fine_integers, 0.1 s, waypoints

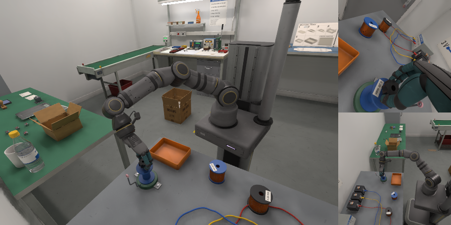R 552 -30 96, 0 0 -100, 4 100 0, 30, tips 15 18 104, 20 60 105, 5 60 105. Base. Camera 758 351 539, -58 -64 -51, -70 71 -8
55248,-3026,9578,-570,-31397,64,2952,1483,1779,10448,2004,5971,10530,490,6011,10499,0,0,0

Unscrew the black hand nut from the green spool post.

55344,-2932,9583,-5148,-30964,73,2752,1485,1763,10443,1997,6070,10529,420,6001,10492,72,-48,2
